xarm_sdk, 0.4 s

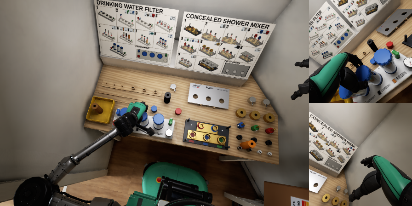R 585 -208 466, 21 0 -98, 98 0 21, 96, tips 15 -12 123, 21 106 124, 4 106 125, -13 107 122, -28 104 102. L 399 318 172, 0 0 -100, -100 9 0, 48, tips 15 -15 125, 24 -78 125, 6 -77 125, -10 -42 56, -22 -42 51. Base. Camera 204 191 1023, 30 9 -95, 25 -97 -1
right.set_servo_cartesian([585.2, -207.5, 465.9, 168.1, 0.2, 90.0])
right.set_gripper_position(850)
right.move_thumb(15.0, -12.0, 123.1)
right.move_index(21.1, 105.7, 124.2)
right.move_middle(4.0, 106.2, 125.3)
right.move_ring(-12.5, 106.7, 121.6)
right.move_little(-28.1, 104.4, 102.2)
left.set_servo_cartesian([399.4, 317.5, 172.5, 179.8, -0.3, -95.2])
left.set_gripper_position(421)
left.move_thumb(14.5, -14.8, 124.5)
left.move_index(23.8, -77.7, 125.5)
left.move_middle(6.1, -77.1, 125.3)
left.move_ring(-10.4, -42.2, 55.9)
left.move_little(-22.0, -41.6, 50.9)
base.move(0.0, 0.0, 0.0)

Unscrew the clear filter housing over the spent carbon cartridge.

right.set_servo_cartesian([585.2, -207.8, 465.4, 168.1, 0.2, 90.0])
left.set_servo_cartesian([399.2, 317.8, 172.4, 179.6, -0.1, -46.3])
left.set_gripper_position(287)
left.move_thumb(18.1, -52.0, 113.6)
left.move_index(22.1, -57.0, 121.4)
left.move_middle(5.9, -58.0, 119.3)
left.move_ring(-10.6, -42.4, 55.7)
left.move_little(-21.5, -41.7, 50.8)
base.move(-0.3, 0.0, 0.0)
